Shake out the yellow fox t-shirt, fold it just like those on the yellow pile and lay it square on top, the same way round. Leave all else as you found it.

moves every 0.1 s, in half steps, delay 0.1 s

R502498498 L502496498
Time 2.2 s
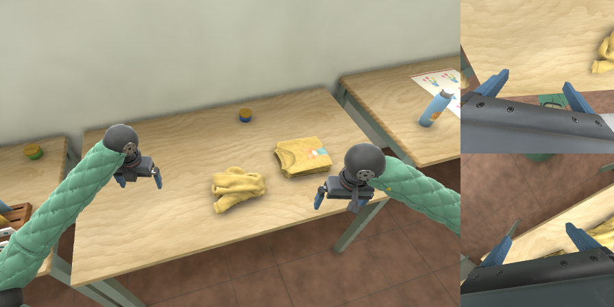C550 R578679349501600502400501506110e684680313 L427689372501600500600499496110e354686285

R503498510500498500500e496494503
R508498527500496500500e500476498
R513494551500494500500e509456491
R518492570500492502500e505436489
R520490584502490502500e502420488
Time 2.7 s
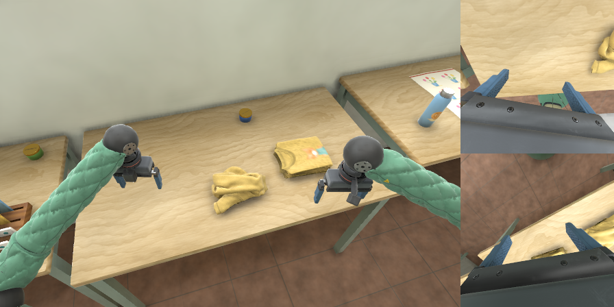C550 R580679357501600501400501503110e685674311 L427689372501600500600499496110e354686285

R521494590502490500500e495414491
R521494590502490500500e485418496
R521494590502490500500e478440505
R520494588502490502500e469472521
R518496588502488502500
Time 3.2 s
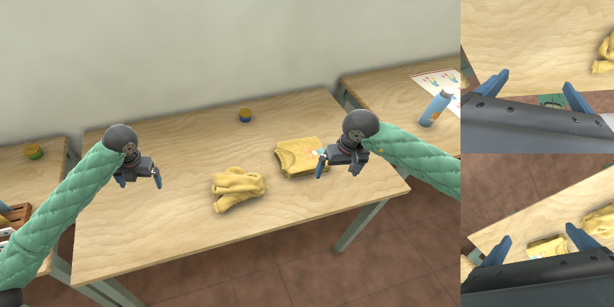C550 R585678380501600501400501494110e684654309 L427689372501600500600499496110e354686285

R518496588502488500500
R518496584502490500500
R518494584502490500500
R518492584502490500500
R520494588502490500500e447500540
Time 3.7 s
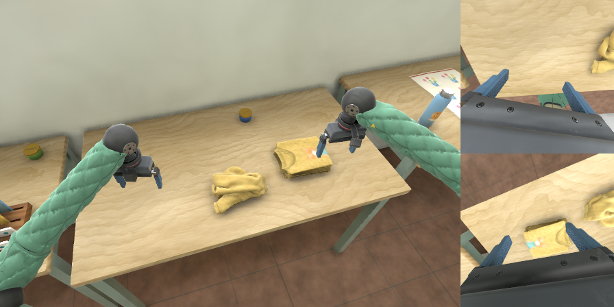C550 R590677403500600502401500484110e676653315 L427689372501600500600499496110e354686285

R522496588500490500500e445498538
R521496576500490500500
R516496558502492500500
R510498531
R505498509
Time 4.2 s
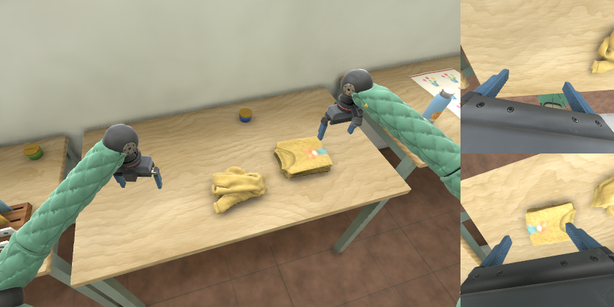C550 R595677422500600502403500477110e666652323 L427689372501600500600499495110e354686285

hold
hold
hold
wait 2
R503496495
hold
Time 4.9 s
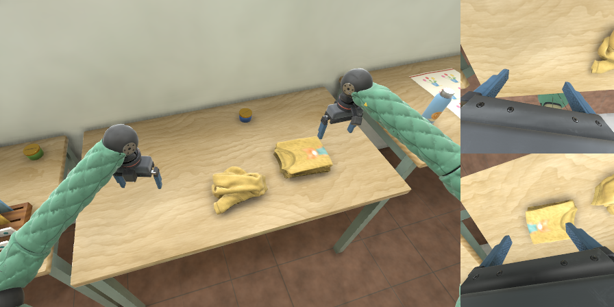C550 R595677423500600502403501477110e665652323 L427689372501600500600499496110e354686285

hold
R502496498
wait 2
B503499505
B509498514
B515496523
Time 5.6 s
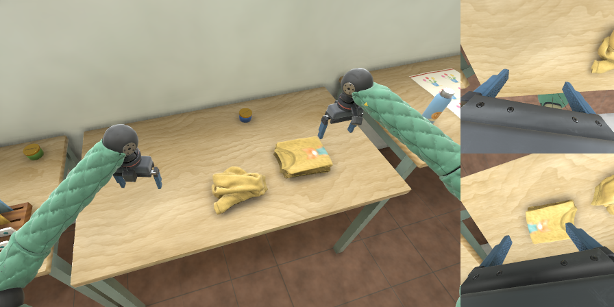C550 R594676423500600502403501476110e665652324 L426689371501600500600499496110e354686284

B521495531
B526494538
B529493543
B531493546
B531493546
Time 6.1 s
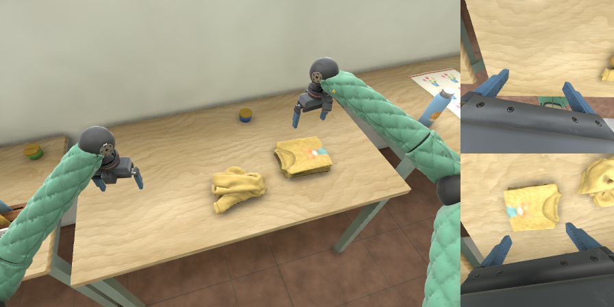C550 R570677440500600502406501465110e652652350 L409689370501600500600499508110e348686274

B531493545
B528493543
B525494537
B520495530
B514497521
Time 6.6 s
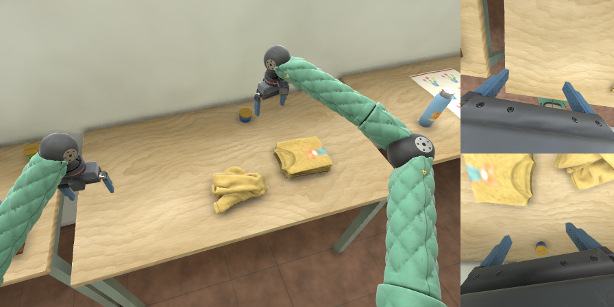C550 R536677458500600502413501451110e631652381 L388689364501600500597499523110e341686260

B508498513
hold
hold
hold
hold
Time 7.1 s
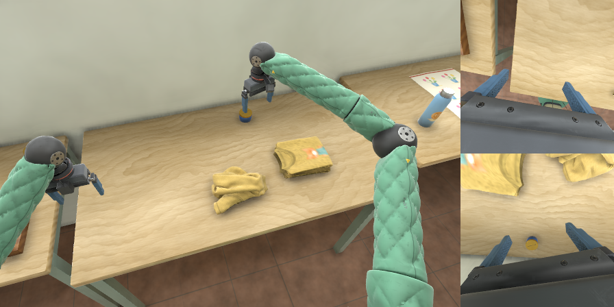C550 R527676462499600502415501448110e624652389 L382688361501600500596499527110e340686256

hold
hold
hold
Re489502506 L504496497e501498508
R504498497 Le500492502
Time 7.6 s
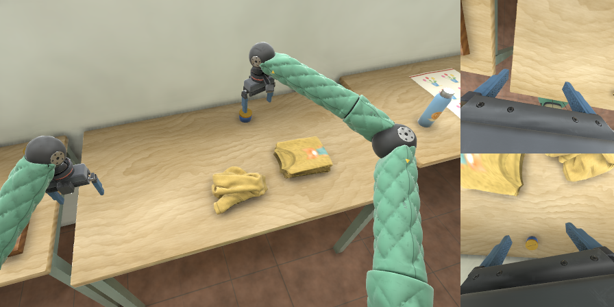C550 R526677462499600502415501448110e624652389 L382689362501600500596499527110e340686256

Re489494506 Le501488504
Re489494506 Le501490504
Re491490507 Le501486504
Re491490507 L502498498e500482500
Re491488507 Le500480500
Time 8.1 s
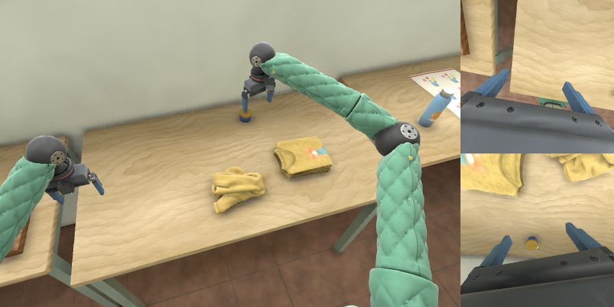C550 R527677462499600502415501448110e625650389 L382689362501600500596499527110e340682254

Re491488507 Le500480500
Re491484507 Le502476500
Re491484507 Le502474500
Re491482507 Le502472500
Re491482507 Le502472502
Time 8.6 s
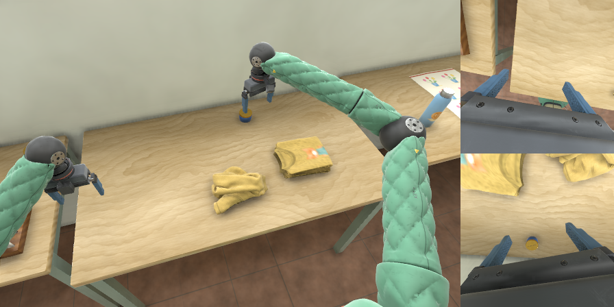C550 R527677462500600502415501448110e627644389 L382689361501600500596499527110e339675251

Re491480507 Le502470502
Re491480507 Le502470502
Re491480507 Le502470502
Re489480508 Le502468502
Re489482506 Le503470504
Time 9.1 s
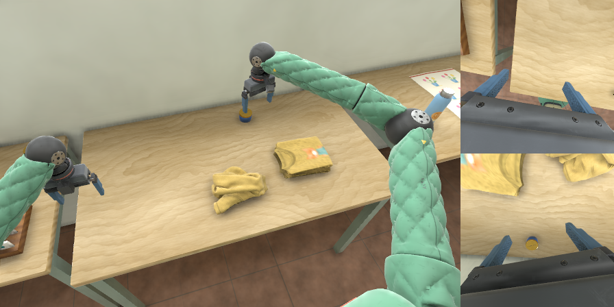C550 R527677462499600502415501448110e629637390 L382689361501600500596499526110e339666248

Re487484506 Le503474506
Re487484506 Le503476508
Re487486506 Le503478508
Re487488506 Le503482510
R502496498e485490506 Le503484510
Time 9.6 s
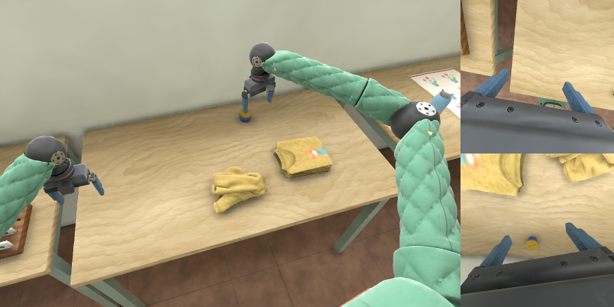C550 R527677462500600502415501448110e630631390 L382689361501600500596499527110e339658246

Re483492506 L504494497
Re485496506 Le502490512
R504496497e485500506 Le502494512
Re483498506
hold
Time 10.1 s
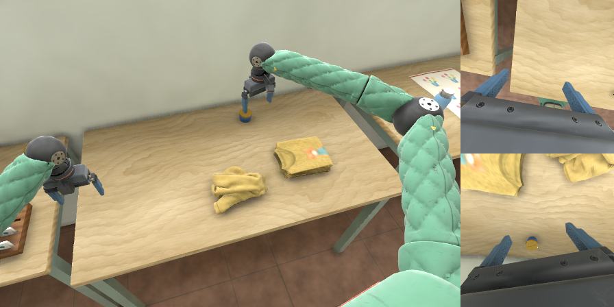C550 R527677462499600502415501448110e630628390 L382689361501600500596499527110e339654245

hold
hold
L520496501500506500500
L541498504500514500496
L564500507500524500500
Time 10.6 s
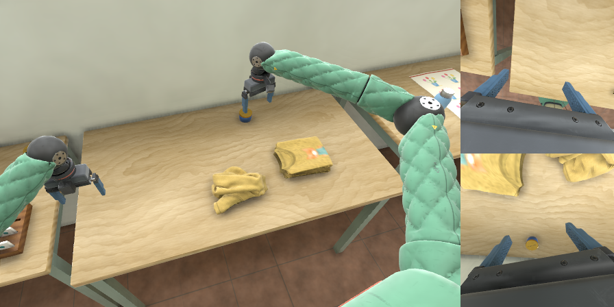C550 R527676462500600502415501448110e630628390 L384689362501600500597499524110e339653245

L576500512500528500493
L583502513500530500500
L585504512500532500497
L582504511500532500500
L584504510500532500497e517514562
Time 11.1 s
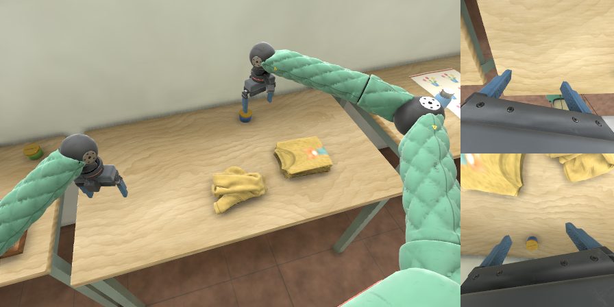C550 R527677462499600502415501448110e630628390 L403690364501600500600499498100e341657256

L586502510500530500500
L586502508500530500497
L584506508500532500500
L584506510500532500497
L587504512500532500500
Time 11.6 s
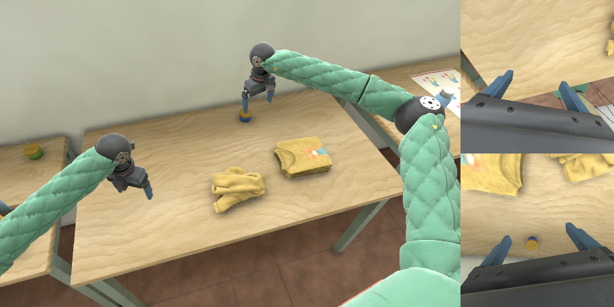C550 R527677462499600502415501448110e630627390 L424692367501600499596499471091e346660270

L587502512502530500500
L587502512502530500500
L587504512500530500495
L588504512500532500500e538512573
L588504510500532500497e536494572
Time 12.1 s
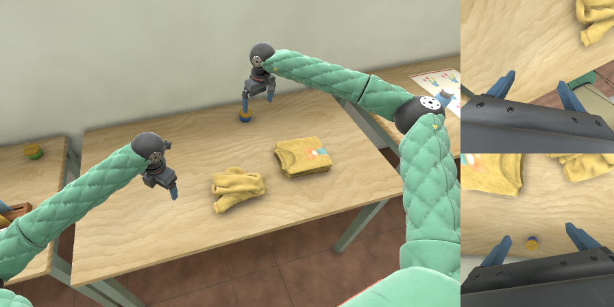C550 R527676462499600502415501448110e630627390 L445694370500600499584499446086e354665287

L586502510500532500500e538490571
L586502510500530498497
L588502510500532498500
L588502510500532500497e548498570
L586502510500532500500e550490570
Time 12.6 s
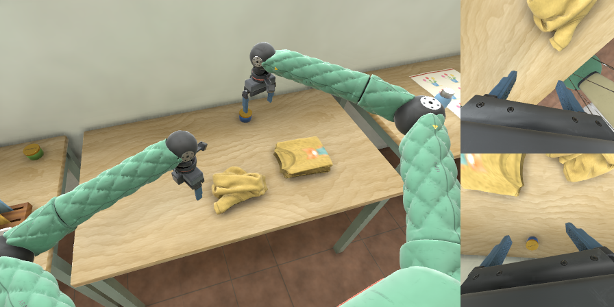C550 R527677462499600502415501448110e630627390 L466696373501600499565499424077e364664304

L584502510500530500497
L580504509500530500500
L580504511502530500497
L578506509502530498500
L578506509500530498500
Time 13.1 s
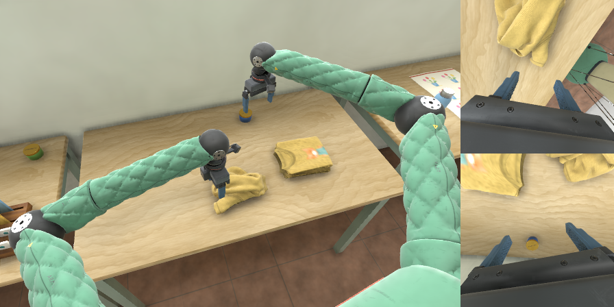C550 R527677462499600502415500448110e630627390 L487697376500600499542499409071e377663320

L562504508500524500500
L545500506502518500500
L522498501
L508498497500502500503
L499498496500500500500
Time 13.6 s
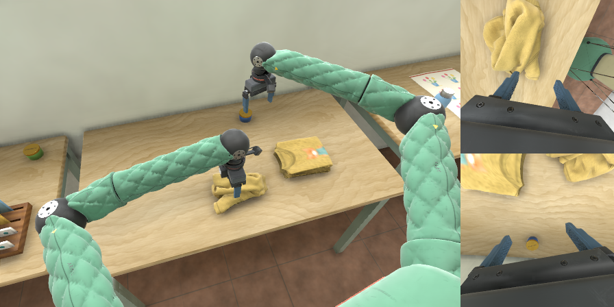C550 R527677462499600502415500448110e630627390 L499698378500600499527499404071e388664330

hold
L498496498500500500496
hold
hold
hold
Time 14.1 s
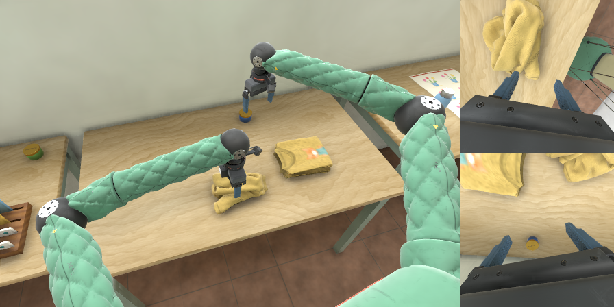C550 R527677462499600502415500448110e630627390 L499698378500600499527499404070e388664330

hold
hold
L497496496
L497496494
L497496494
L497496496
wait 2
